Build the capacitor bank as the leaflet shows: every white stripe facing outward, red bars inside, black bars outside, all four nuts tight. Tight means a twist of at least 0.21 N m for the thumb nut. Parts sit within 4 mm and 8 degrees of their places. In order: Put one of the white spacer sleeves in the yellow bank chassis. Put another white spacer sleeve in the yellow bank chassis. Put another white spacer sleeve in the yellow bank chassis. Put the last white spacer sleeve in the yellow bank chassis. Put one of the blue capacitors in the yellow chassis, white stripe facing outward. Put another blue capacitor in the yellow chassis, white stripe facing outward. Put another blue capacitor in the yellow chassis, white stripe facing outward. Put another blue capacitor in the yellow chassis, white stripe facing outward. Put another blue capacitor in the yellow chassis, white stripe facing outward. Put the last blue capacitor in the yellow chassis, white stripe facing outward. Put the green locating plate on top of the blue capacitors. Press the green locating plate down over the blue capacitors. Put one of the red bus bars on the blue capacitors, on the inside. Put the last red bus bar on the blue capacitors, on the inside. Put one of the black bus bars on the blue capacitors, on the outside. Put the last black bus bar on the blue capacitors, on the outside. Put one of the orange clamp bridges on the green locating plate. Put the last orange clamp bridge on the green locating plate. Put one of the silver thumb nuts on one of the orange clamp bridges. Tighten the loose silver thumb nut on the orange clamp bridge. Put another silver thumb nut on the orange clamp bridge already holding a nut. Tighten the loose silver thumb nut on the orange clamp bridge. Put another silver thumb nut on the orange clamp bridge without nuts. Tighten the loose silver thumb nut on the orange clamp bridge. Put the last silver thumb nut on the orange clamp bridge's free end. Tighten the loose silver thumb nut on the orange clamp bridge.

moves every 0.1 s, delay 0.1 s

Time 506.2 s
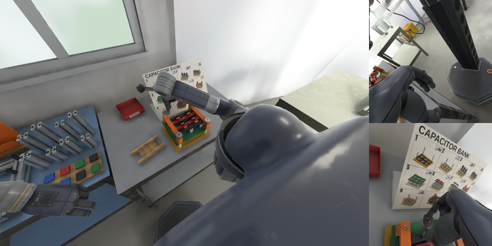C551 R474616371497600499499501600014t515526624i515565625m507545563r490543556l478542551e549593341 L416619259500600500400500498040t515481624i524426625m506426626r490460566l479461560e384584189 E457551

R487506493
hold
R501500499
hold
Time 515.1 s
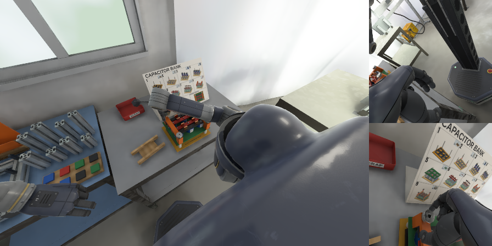C551 R472624365500600500496500600026t515520624i514578625m507543574r490541566l479539560e547599338 L416618259500600500400500498040t515481624i524426625m506426626r490460566l479461560e384584188 E457551

R506500496i501490499
R505500495i501489499e505498500
R504500493i501489499
R504499493
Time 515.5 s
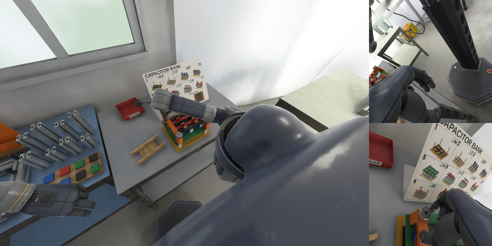C551 R474625365500600500497500600025t515520624i514576625m507543574r490541566l479539560e549599337 L416618259500600500400500498040t515481624i524426625m506426626r490460566l479461560e384584189 E457551

R503500492i502489499
R501500491
R500500491
R499499492i502493499
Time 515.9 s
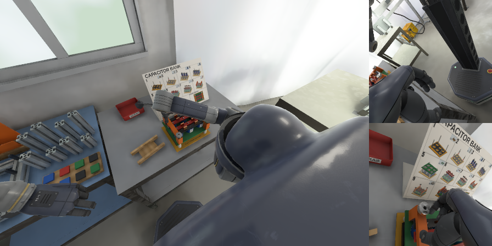C551 R475625363500600500497500600022t515520624i515571625m507543574r490541566l479539560e550600337 L416618259500600500400500498040t515481624i524426625m506426626r490460566l479461560e384584189 E457551

R497499492i502495499
R496499492i501497499
R495500493i501499500
R494500494i501501500
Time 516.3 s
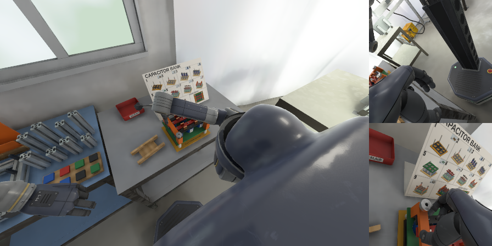C551 R475625360500600500497500600020t515520624i516567624m507543574r490541566l479539560e549600337 L416618259500600500400500498040t515481624i524426625m506426626r490460566l479461560e384584189 E457551

R493500496i501503501
R492500498i501505501
R492500499i500507501
R492500500i500509501
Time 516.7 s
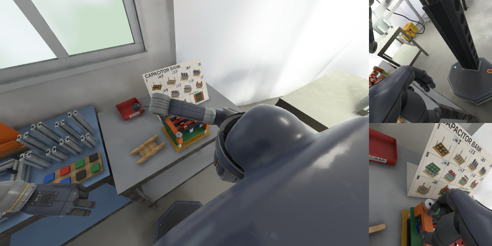C551 R472624359500600500497500600019t515520624i516565624m507543574r490541566l479539560e546600338 L416618260500600500400500498040t515481624i524426625m506426626r490460566l479461560e384584190 E457551

R493500501i500511502
R494501503i499513502
R495501504i499514502
R497501503i499516502
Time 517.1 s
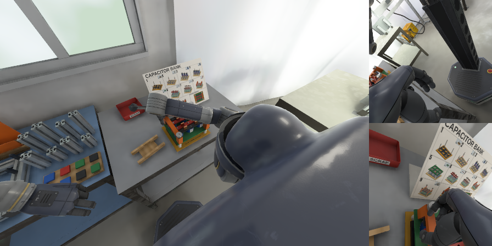C551 R469624360500600500496500600020t515520624i516566624m507543574r490541566l479539560e544600339 L416618260500600500400500498040t515481624i524426625m506426626r490460566l479461560e384584190 E457551

Ri499517502
Ri498518501
Ri498519501
R502501504i498520501
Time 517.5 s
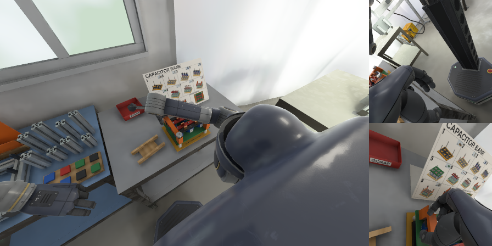C551 R469624359500600500496500600021t515520624i516568625m507543574r490541566l479539560e544600340 L416618260500600500400500498040t515481624i524426625m506426626r490460566l479461560e384584190 E457551

R501501506i498521501
R500501507
R499502509i497522500
R500502510i497522500
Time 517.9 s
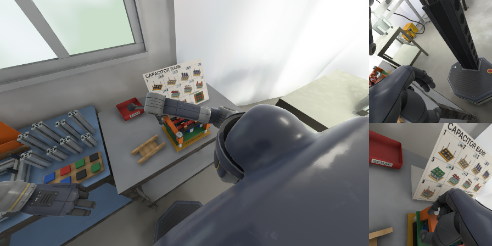C551 R467624360500600500495500600023t515520624i516573626m507543574r490541566l479539560e543599340 L416618260500600500400500498040t515481624i524426625m506426626r490460566l479461560e385584190 E457551

R502502509i496519499
R503500507i497509499
R502499505i499495500
R502499503i502486501
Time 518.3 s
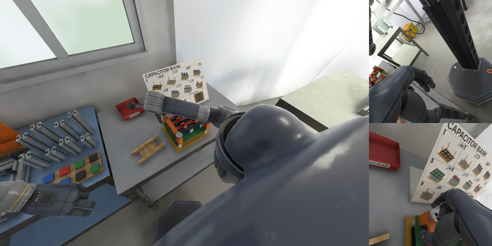C551 R467625363500600500496500600032t515520624i513590625m507543574r490541566l479539560e542599339 L416618259500600500400500498040t515481624i524426625m506426626r490460566l479461560e384584189 E457551

R502499503i502485500
R503499504i502488500e503496502
R504499503i501490499
R505499502i501491499
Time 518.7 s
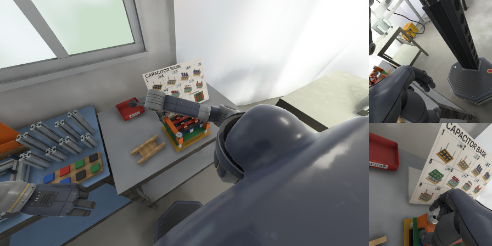C551 R469625365500600500496500600025t515520624i516577625m507543574r490541566l479539560e544598340 L416618259500600500400500498040t515481624i524426625m506426626r490460566l479461560e384584189 E457551

R507500500i500492499
R508500499
R509499499i499492499
R508499498
